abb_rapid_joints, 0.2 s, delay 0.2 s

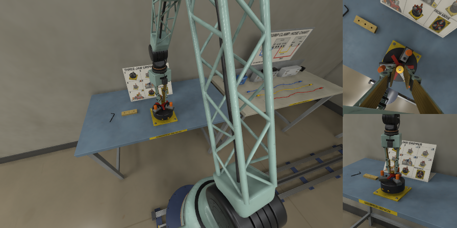R joints -7 32 114 0 34 166, 709 88 172, 0 0 -100, 37 -93 0, 29. Torso joints 167. Camera 56 190 745, 65 -17 -74, -26 -97 0
MoveAbsJ [-7.5,31.8,113.8,-0.3,34.2,166.3], vmax, fine, tool0;
g_MoveTo 28.9;
Set_torso [166.9];

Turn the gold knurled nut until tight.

MoveAbsJ [-7.3,31.9,113.7,0.3,34.4,165.8], vmax, fine, tool0;
g_MoveTo 43.2;
